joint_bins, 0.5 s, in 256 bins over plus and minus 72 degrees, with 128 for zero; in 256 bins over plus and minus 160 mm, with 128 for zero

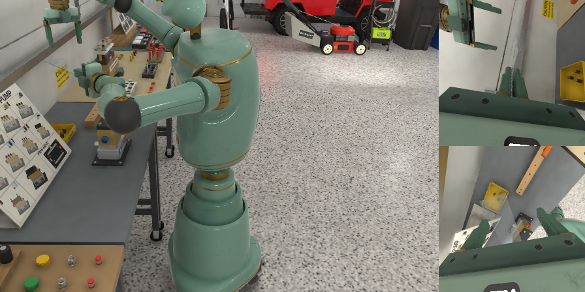R joints 137 31 -105 72 -110 133 52, 533 -217 1209, -1 0 -100, -87 -50 1, 95. L joints 103 36 -99 127 -2 -41 23, 488 -56 1141, 55 -83 0, 0 0 -100, 5. Torso joints 288. Base. Camera 342 1269 1567, -24 -84 -49, -97 25 4

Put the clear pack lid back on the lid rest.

128 128 128 128 128 128 128 221 126 107 131 109 129 133 126 0 128 128 128 128
